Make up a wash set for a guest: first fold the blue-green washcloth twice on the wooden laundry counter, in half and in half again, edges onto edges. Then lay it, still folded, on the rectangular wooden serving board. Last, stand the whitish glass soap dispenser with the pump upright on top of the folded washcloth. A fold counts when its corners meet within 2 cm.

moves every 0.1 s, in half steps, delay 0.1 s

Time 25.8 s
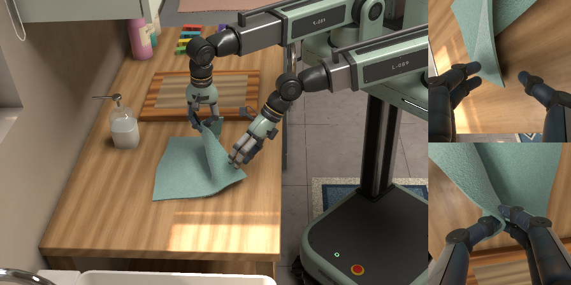C538 R473735566492600501402492517000t500495646i512504647m488504647e501675578 L498747538443579476546554571050t500534645i512467647m488467647e559695556

hold
hold
L503500501
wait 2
L491500489t500495500i500505500m500505500
L482502476
L471502466t500495500i500505500m500505500
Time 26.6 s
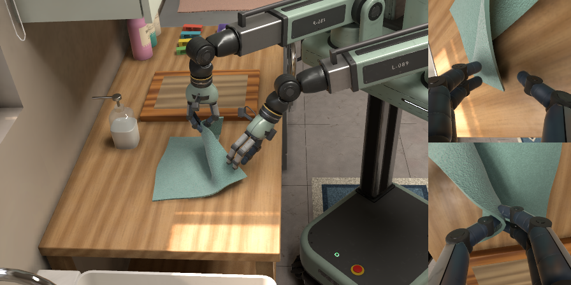C538 R473735566492600501402492517000t500495646i512504647m488504647e501675578 L497747537443579477546554570044t500531646i512470647m488470647e558696555

L468504463t500495500i500505500m500505500
L472504467t500495500i500505500m500505500
L480504477t500495500i500505500m500505500
L491504489t500495500i500505500m500505500
L501504497t500495500i500505500m500505500
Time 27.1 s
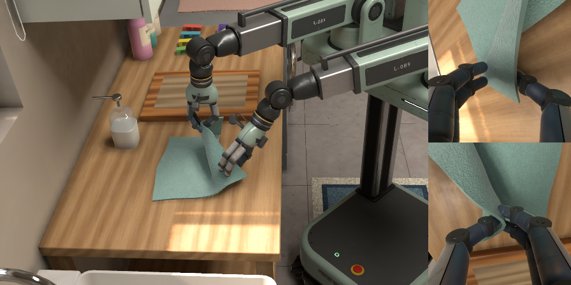C538 R473735566492600501402492517000t500495646i512504647m488504647e501675578 L491748531443579477546554571029t500524645i512477647m488477647e552696550

L505504501t500495500i500505500m500505500
L507502505t500495500i500505500m500505500
L507502505t500495500i500505500m500505500
L507502505t500495500i500505500m500505500
L509504504t500495500i500505500m500505500
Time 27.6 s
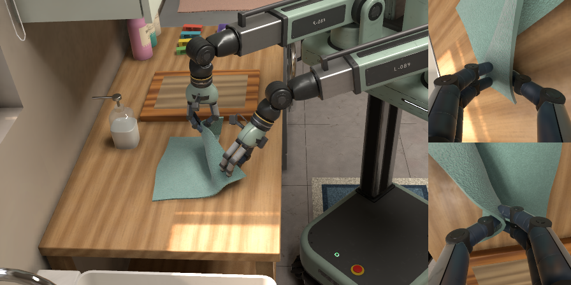C538 R473735566492600501402492517000t500495646i512504647m488504647e501675578 L492748532443579477546554571014t500516645i512484647m488484647e553697551

L509504504t500495500i500505500m500505500
L509502504t500495500i500505500m500505500
L507502505t500495500i500505500m500505500
L507504505t500495500i500505500m500505500
L506504506t500495500i500506500m500505500
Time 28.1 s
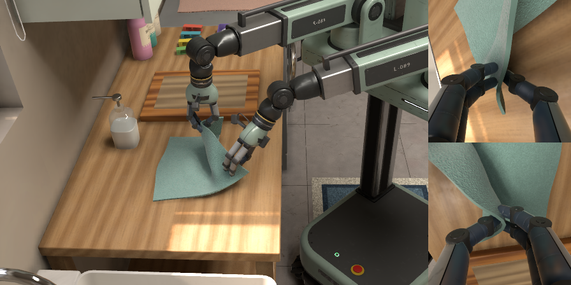C538 R473735566492600501402492517000t500495646i512504647m488504647e501675578 L493749533443579477546554571001t500509646i512491647m488491647e554697552

L506506506t500494500i500506500m500506500
L506506506t500493499i500507499m500507499
Lt500498499i500508499m500508499
Lt500485492i500512494m500513494
Lt500474485i500521489m500521489
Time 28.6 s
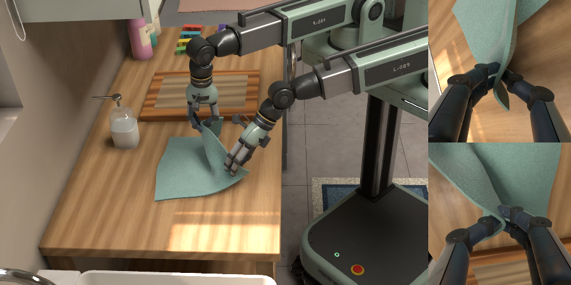C538 R473735566492600501402492517000t500495646i512504647m488504647e501675578 L493750534443579476546554571000t500509647i512494648m488494649e554698552

Lt500466478i500526484m500526484
L504500500i500525485m500526485
Lt500467479
Li500524486
hold
R506498499502498499500 L503500498502504499500
R513498499501498497500 L505494497502508499500
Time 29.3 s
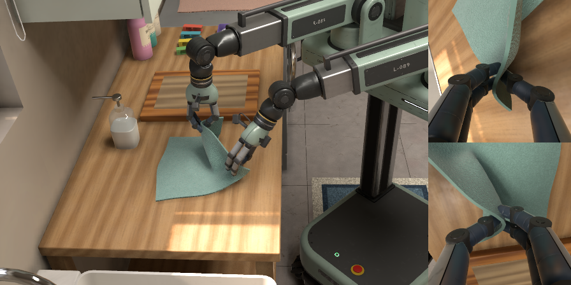C538 R473735566492600501402492517000t500495646i512504647m488504647e501675578 L494750534443579477546554571000t500508647i512496647m488494648e555698552

R525496500500498496500 L509488492501514495500
R538496502499496494500 L515480489501522493500
R549494502499494489500 L518474483501528490500
R559492503499494487500 L520468479500536488500
R566490504499494487500 L522466478501540486500
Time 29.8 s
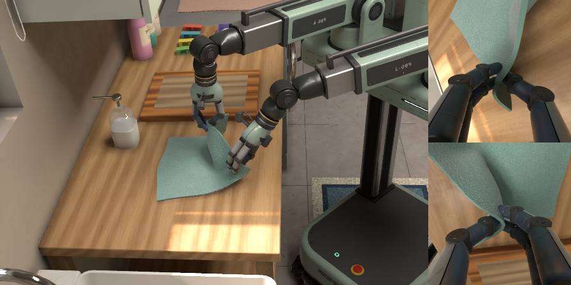C538 R479734566497600501401497514000t500495646i512504647m488504647e505675579 L496746532444582485558551564000t500508647i512496647m488494648e556693546

R571490503499494487500 L525464479501542486500
R573490502498492485500 L529466481501544486500
R573490502498492485500 L533468481501544486500
R571490503498492485500 L535472485503544485500
R571490503498492485500 L539474487503544485500
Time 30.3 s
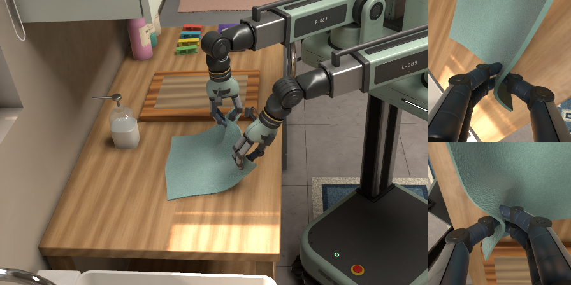C538 R494732567507600500401507509000t500495645i512504647m488504647e513673581 L501739528451587502579543543000t500508646i512496647m488494647e556685535

R571490503500492484500 L541478488503544485500
R571492503500492484500 L545480490501544486500
R567492501499494487500 L543482491501540486500
R559492503499494487500 L539484492499534487500
R548494503 L533488493500528488500
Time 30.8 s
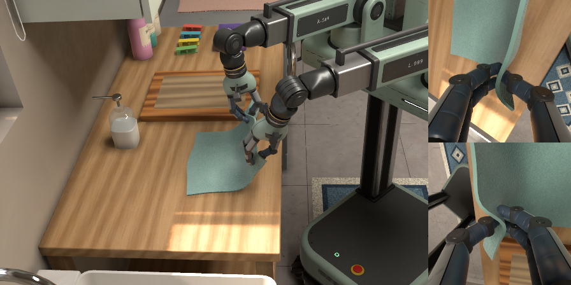C538 R508730567517598500402517504000t500495645i512504647m488504647e520672582 L510735527464592516593534516000t500508646i512497647m488494647e557679527

R536496503500496491500 L525492495501522493500
R526498501 L519496496501514495500
L510498497501508497500
hold
L503500498
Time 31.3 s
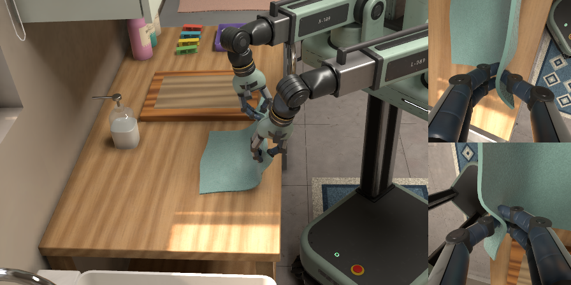C538 R514729567522598500402522502000t500495645i512504647m488504647e523672582 L514733526471593520596529504000t500507646i512497647m488495647e556677525

hold
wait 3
R492500502499500498500 L491500500499500498500
R478500506500500496500 L479500503497502495500
R459502509499502494500 L461502504494504490500
R444504511500502491500 L448504506495504487500
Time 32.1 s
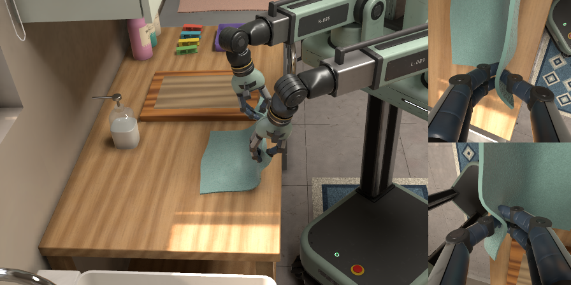C538 R512729568524597500403524502000t500495645i512504647m488504647e518672582 L512733526472594519596528503000t500507646i512497647m488495647e552677525

R434508513499504487500 L436508509493506483500
R427514514499504487500 L431512507492506482500
R424526516498504485500 L427522509489508481500
R425538518498504485500 L427530509489506481500
R428548516498506485500 L433540508489506481500
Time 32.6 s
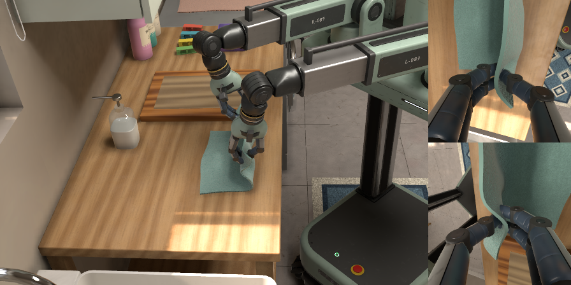C538 R497732571533594499406533504000t500495645i512504647m488504647e499676584 L498735528485598514599515497000t500507646i512497647m488495647e530677528

R434556514498506485500 L439546507492506482500
R444562511499504487500 L449552504492508482500
R453566511499504487500 L456554504491508484500
R465564506499504489500 L467554503491506484500
R473560506499504489500 L475550500492504486500
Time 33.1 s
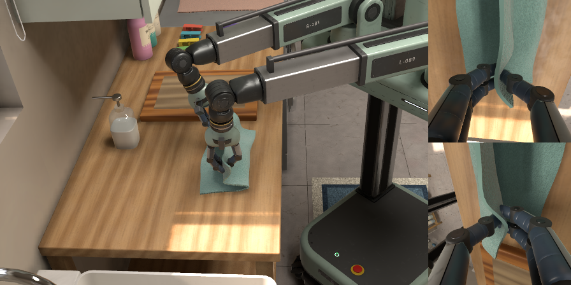C538 R485744573543590496410543507000t500495645i512504647m488504647e482688585 L486745530499600508600502492000t500507646i512497647m488495647e511685532

R481552504 L486542499493504488500
R489542504499502494500 L492534498495504491500
R495526503 L498524497
hold
hold
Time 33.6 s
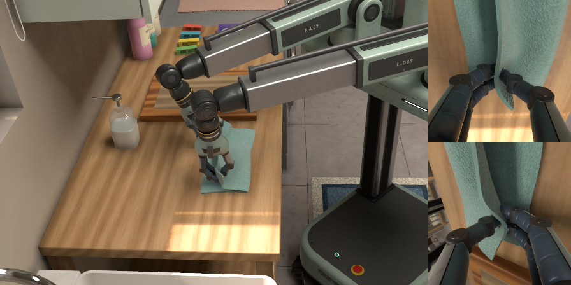C538 R481753573548588495413548508000t500495645i512504647m488504647e477696586 L482752530506600505599494490000t500508646i512497647m488495647e505690534

hold
hold
R502500499 L502500499
hold
hold
hold
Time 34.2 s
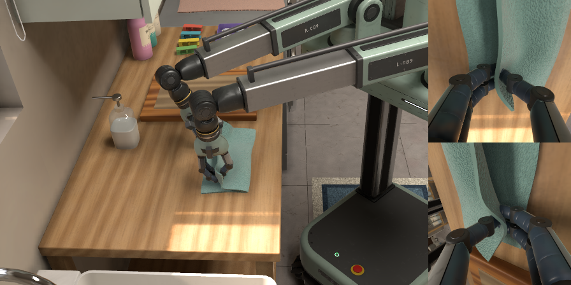C538 R481753573548588495413548508000t500495645i512504647m488504647e477696586 L482752531507600504599494490000t500508646i512497647m488495647e504690534

L502500499
hold
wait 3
Rt500522486i500483490m500483490 L507504496t500472483i500519489m500520489
R504500502t500494499i500509500m500509500 L509506495t500491493i500501496m500503496
Rt500462503i500539502m500539502 L509506492t500515498i500481499m500483499
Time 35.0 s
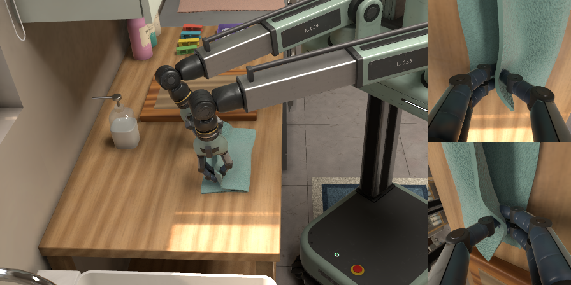C538 R481753573548588495413548508000t500495645i512505647m488504647e477696586 L482752531507600504599494490000t500508646i512497647m488494647e504690534

Rt500454502i500546501m500546501 Lt500524499i500479500m500478500
Rt500461500i500537499m500537499 Lt500526501i500474501m500475501
Rt500476497i500531496m500532496 L504502500t500515500i500485500m500486500
Rt500489498i500528496m500529496 Lt500504500i500494500m500495500
Ri500527496m500528496 Lt500499500
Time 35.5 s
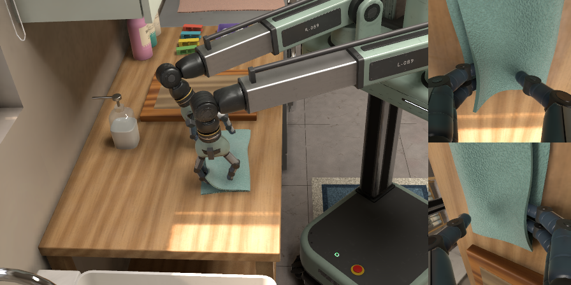C538 R482751573547588495412548508081t500446646i512544647m488543647e477695586 L483753530506600504599494490046t500533645i512470646m488469646e505690533

Ri500525496m500526496
Ri500524496m500525496
Ri500523496m500524496
Ri500522497m500524496
Ri500521497m500523496
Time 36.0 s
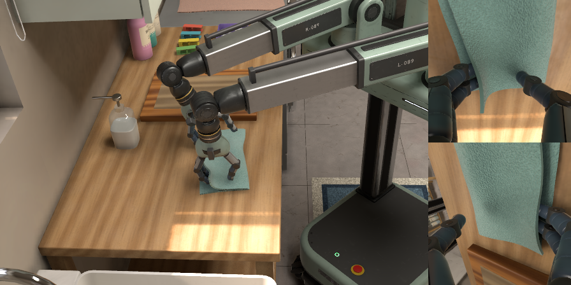C538 R482751573546589495412546508094t500443645i512554645m488554645e478694586 L483753530506600504599494490044t500531645i512470647m488470646e505691533

Ri500521497
Rm500521496
hold
hold
R497520499i500519497m500520497 L500500500
R496518500m500519497 L496498500501500502500
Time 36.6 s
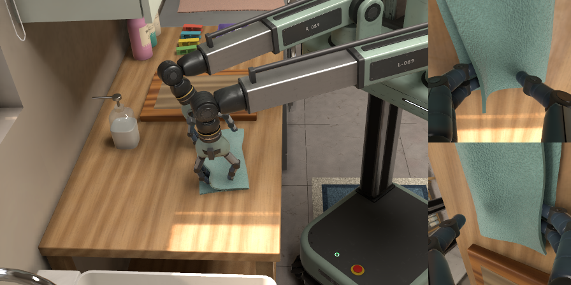C538 R482750573545589495411545508097t500443645i512557646m488557646e478694586 L483753530506600504599494489044t500531645i512470647m488470646e505691533

R491518500501500497500 L491498500500500504500
R485516502 L487496501499500507500
R478514501502500499500i500517496 L480496502501500511500
R471512502500502500500i500515497m500516497 L476494502501500513500
R468510504501502502500m500514497 L471494502502500515500
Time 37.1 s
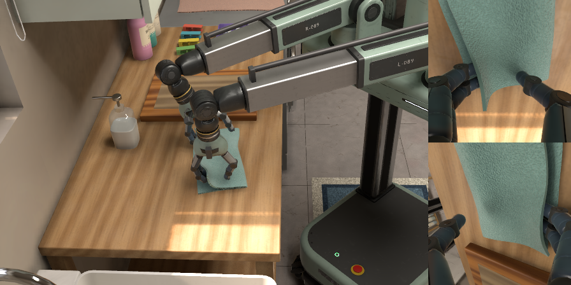C538 R478750574543590496410543509101t500443645i512561646m488561646e476693586 L480752530501600505599499489044t500531645i512470647m488470646e505690533

R465506504500500504500i500511497m500512497 L469490502503500517500
R467500503500500504500i500509497m500509497 L467488503503500517500
R469490502500500504500i500506498m500506498 L470482503503500517500
R473480501i500502499m500501499 L476476502502500515500
R480470502502504503500i500497501m500497501 L486468499500500512500
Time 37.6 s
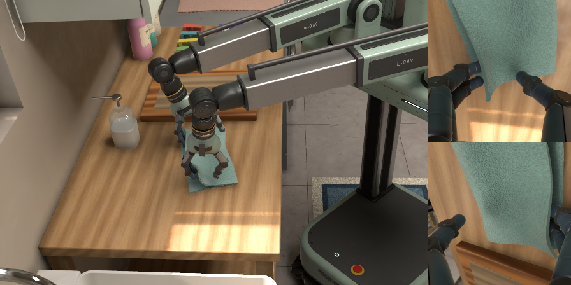C538 R471749574539592496409540509109t500443645i512569644m488570644e472690586 L472749531490599506599511490044t500531645i512470647m488470646e505687533

R491468500503510505500i500489502m500489502 L496464493
R498464501506520506500i500488502m500488502 L503458485
R502458499506530506500 L509450479
R503454498508536507500 L515446473
R508454498508540507500 L521448472500498500500
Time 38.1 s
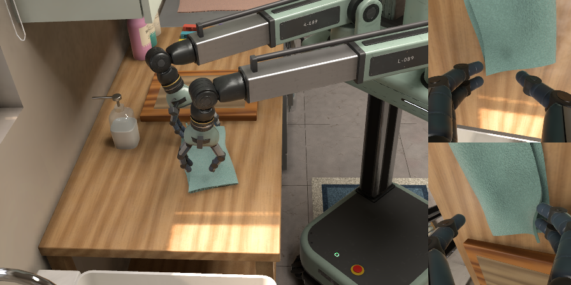C538 R469740574535593494410535524097t500443645i512557646m488557646e473683587 L472739528487599506599514489044t500531645i512470647m488470646e506679531

R515460494509544508500 L526454469500496500500
R520466491509546508500 L533464470502494499500
R524472489509546508500 L538472469501492497500
R527478487509544508500 L543480471501490497500
R527484487508540507500 L553484468498488497500
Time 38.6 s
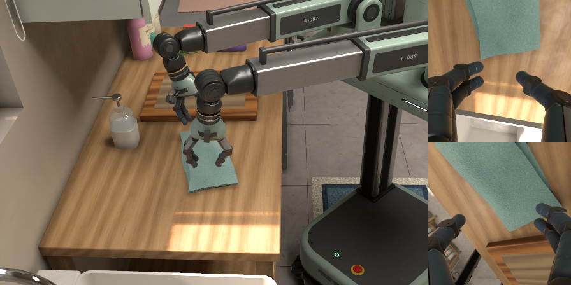C538 R472733573527596490421528554097t500443645i512557646m488557646e481676588 L478731522488599506599513494044t500531645i512470647m488470646e512672526

R524490489507532505500 L568486461498484497500
R517494493505522504500 L584486450500480496500
R511498496504512502500 L602486440499476494500
R511498496504512502500 L612486434499472494500
R517496490505522504500 L618486433499472494500
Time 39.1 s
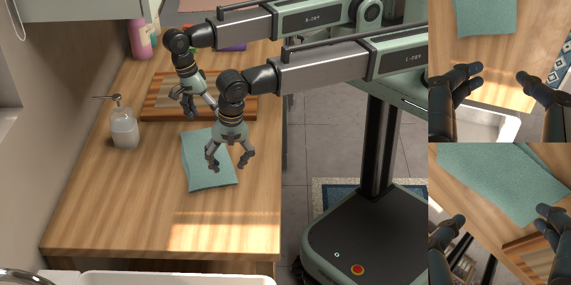C538 R475732571522597490430523568097t500443645i512557646m488557646e487674587 L496728511490599503599510509044t500531645i512470647m488470646e527670519

R526494485507534508500 L622486431501472493500
R533494481509540508500 L622486431501474493500
R535496480509544508500 L622486431499476494500
R534498478509544508500 L620486432498478492500
R533498477509544508500 L620486432499478494500
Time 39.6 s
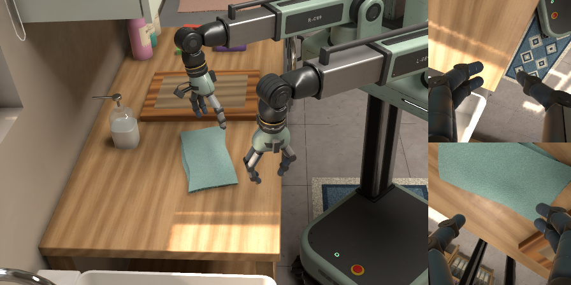C538 R481731568514599491451515586097t500443645i512557646m488557646e496672585 L521725497494600502596506527044t500531645i512470647m488470646e548667509

R534500474509544508500 L622486431499480494500
R533502472509544508500 L622488431499480494500
R533504470509544508500 L622488431499482494500
R533504470509544508500 L622488431500484496500
R534506467509542508500 L622488431500486496500
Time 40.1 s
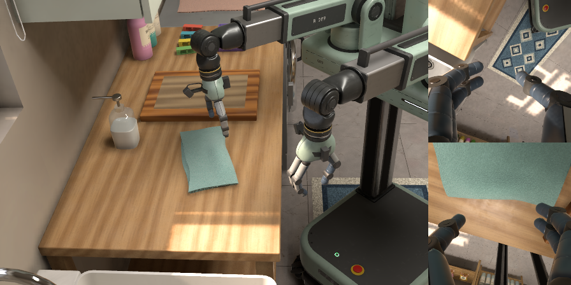C538 R487731562506600494480507598097t500443645i512557646m488557646e506672579 L546722482497600500592502540044t500531645i512470647m488470646e568665498

R532506468508540507500 L616490434500488496500
R530506471508538507500 L606490440498488497500
R525506474507532505500 L590492448498490497500
R521504481506526506500 L573494458499492498500
R515504487505518504500 L552496470501494497500
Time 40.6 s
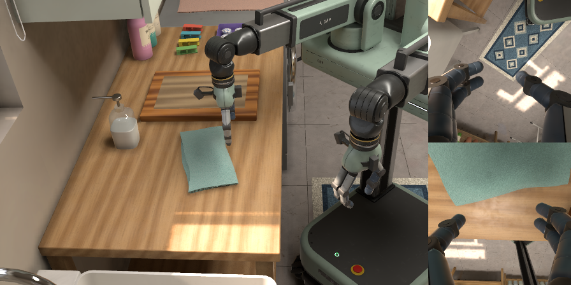C538 R492732556501600500506500600097t500443645i512557646m488557646e513673572 L566720470499600500588501547044t500531645i512470647m488470646e584664489

hold
hold
hold
hold
R491508500500496500500
R477516504500490500500
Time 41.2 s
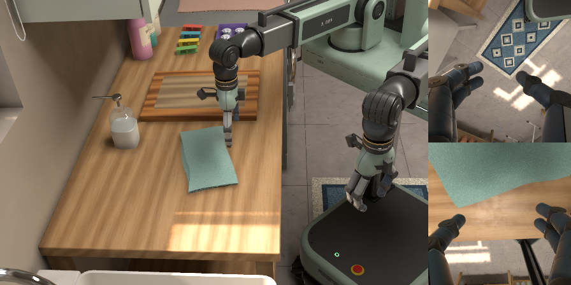C538 R493732555500600501510499599097t500443645i512557646m488557646e514673571 L570719468500600500587500549044t500531645i512470647m488470646e586663487

R459528509499482498500
R447536512499476498500
R437548515498472501500 L504502500
R436560513498472501500
R451566512498478501500
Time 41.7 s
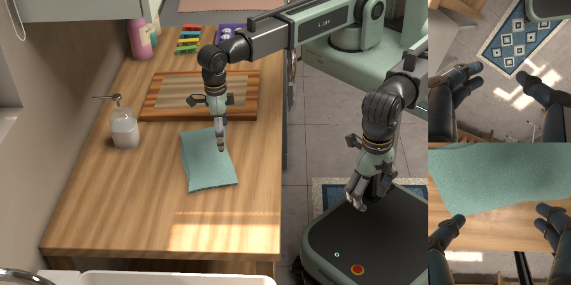C538 R483739558500600500495500600097t500443645i512557646m488557646e504680572 L570719468500600500587500549044t500531645i512470647m488470646e586663487

R472566507500486500500
R488554502
R498542501
hold
R503512501
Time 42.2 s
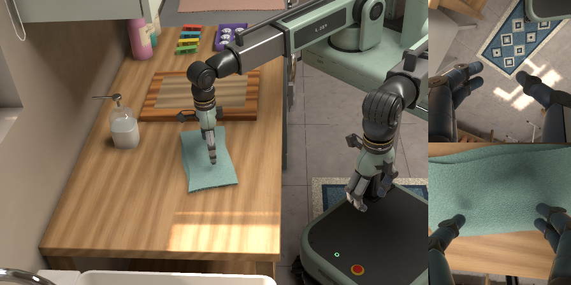C538 R477751559501600500487500599097t500443645i512557646m488557646e500689572 L570719468500600500587500549044t500531645i512470647m488470646e586663487

hold
hold
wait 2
R503506501
R503510501499500503500
R501512502
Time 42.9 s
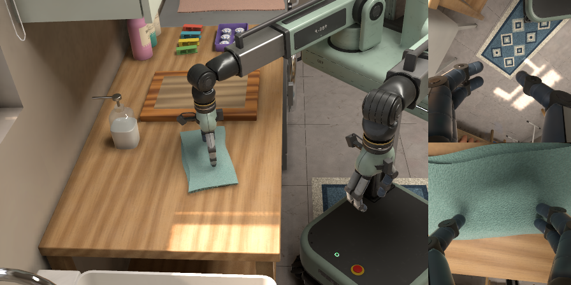C538 R477752559500600500487500599097t500443645i512557646m488557646e500690573 L570719468500600500587500549044t500531645i512470647m488470646e586663487

R503512501
R503512501
R502514499
R502512499
R502512499t500499500i500498500m500498500
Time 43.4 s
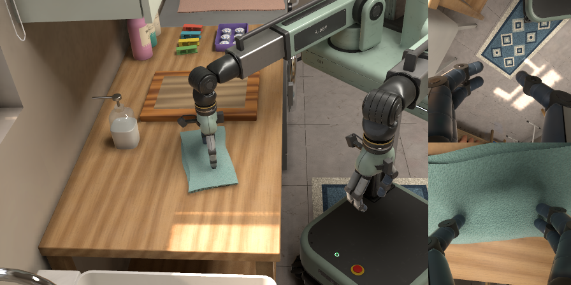C538 R477755559500600500487500599097t500443645i512557646m488557646e500692573 L570719468500600500587500549044t500531645i512470647m488470646e586663487

R502512499t500504501i500495501m500494501
R502514499t500509501i500491501m500491501
R502500499t500508501
Rm500492501
Rt500506500i500493500m500493500
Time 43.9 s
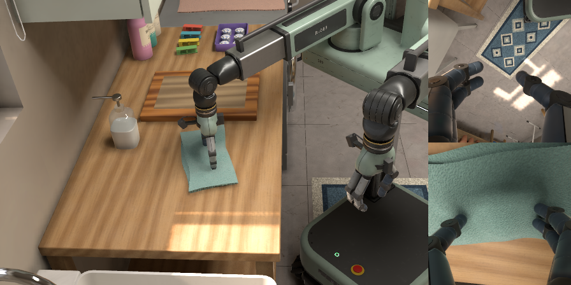C538 R477755559499600500487500599088t500447646i512552647m488552647e500692573 L570719468500600500587500549044t500531645i512470647m488470646e586663487

Rt500505500i500494500m500494500
Rt500506500i500494500m500494500
Rt500506500i500494500m500493500
Rt500504500m500495500
Rt500509499i500492500m500491500
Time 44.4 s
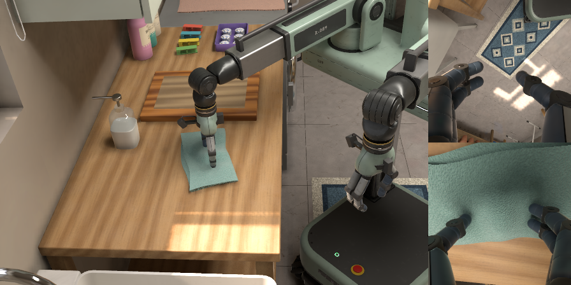C538 R477755559499600500487500599077t500453646i512546647m488546646e500692573 L570719468500600500587500549044t500531645i512470647m488470646e586663487

Rt500520498i500483499m500483499
R503504498t500531493i500475496m500474496
Rt500531492i500473495m500473495
Rt500526491i500475494m500475494
Rt500518493i500480495m500479495
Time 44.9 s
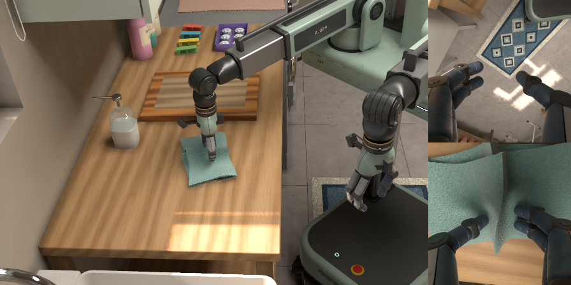C538 R477755559499600500487500599020t500484640i512521643m488521643e500692573 L570719468500600500587500549044t500531645i512470647m488470646e586663487

Rt500516494i500483495m500481495
R502504499t500517493i500485496m500482495
Rt500518493i500487496m500481494
Rt500519492i500486496
Rt500519491i500486495m500480493
Rt500520490i500485494m500479492
R503504498t500521490i500484494
hold
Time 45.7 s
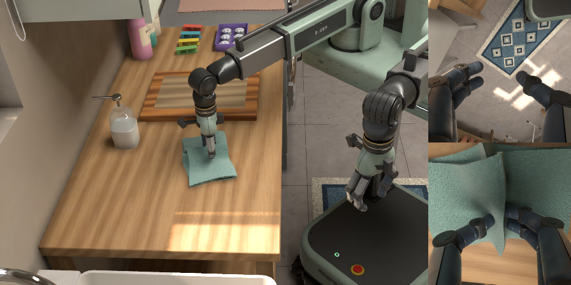C538 R477755559499600500487500599011t500486643i512512644m488516645e500692573 L570719468500600500587500549044t500531645i512470647m488470646e586663487

hold
Rm500479492
R504504500i500484493
Rt500522489
Ri500484493m500479491
R503504498
Ri500483493
hold
Rm500479491
Rm500479491
Rt500523488
hold
hold
hold
R504504500
hold
hold
hold
R503504498
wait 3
R504494500
R504482500
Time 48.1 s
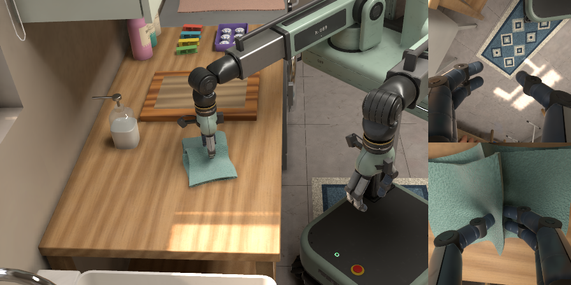C538 R477754559499600500487500599009t500486643i512511644m488514645e500691573 L570719468500600500587500549044t500531645i512470647m488470646e586663487

R503466501
R503450501m500480492
R503430501i500483492
R502414499
R502404496497500499500
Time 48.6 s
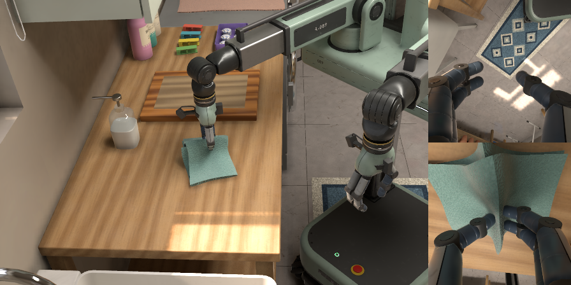C538 R477743559499600500487500599008t500486643i512511644m488512645e500682573 L570719468500600500587500549044t500531645i512470647m488470646e586663487

R503404494495500499500i500482492
R504418484483500498500
R506436474472500495500
R508460466463500496500t500524487
R509476463460500495500
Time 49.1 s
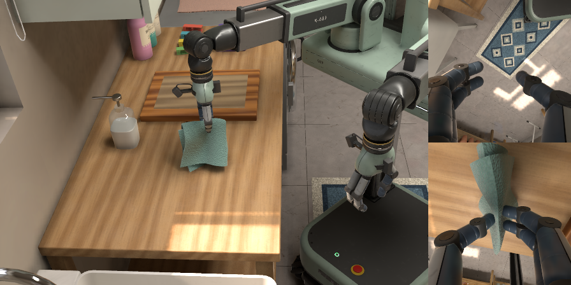C538 R477727555501599486487514598008t500486644i512510644m488511645e500669576 L570719468500600500587500549044t500531645i512470647m488470646e586663487

R509490463459500493500
R508494461458500494500
R508498461458500494500m500482492
R508500461458500494500t500526486
R508502461458500494500
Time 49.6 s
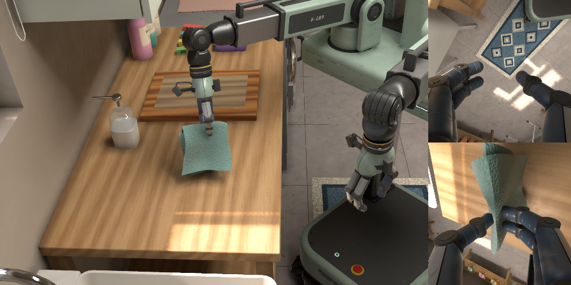C538 R479725546506591458489542590008t500484645i512509643m488510644e499672584 L570719468500600500587500549044t500531645i512470647m488470646e586663487

R508502461458500494500
R508504461458500494500
R508504458459500496500
R508506458459500496500
R507508457459500496500i500485494
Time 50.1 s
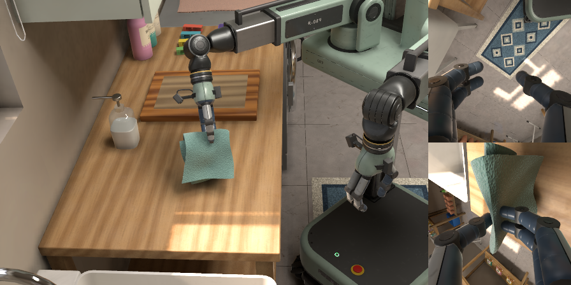C538 R480725537509574433490567573007t500484645i512507643m488509644e499680589 L570719468500600500587500549044t500531645i512470647m488470646e586663487

R509512456458500494500
R509514456458500494500
R508514458463500496500t500528485
R507514464468502497500
R506510474476502498500
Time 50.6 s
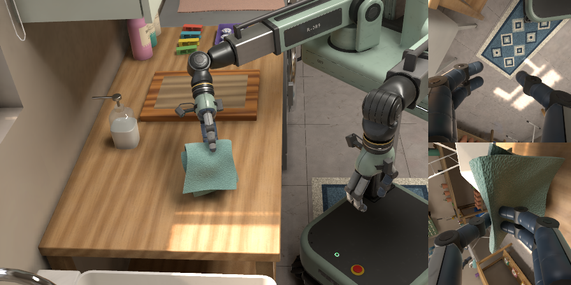C538 R481728527511551415493586551007t500483645i512506643m488508643e499693590 L570719468500600500587500549044t500531645i512470647m488470646e586663487

R505508481480500498500
R505504488
hold
hold
hold
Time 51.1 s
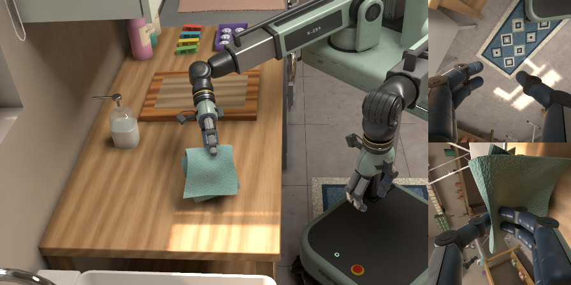C538 R481728525512545412494589545007t500483645i512506643m488507643e499697590 L570719468500600500587500549044t500531645i512470647m488470646e586663487

hold
hold
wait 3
R502508508
R500518516
R498528529
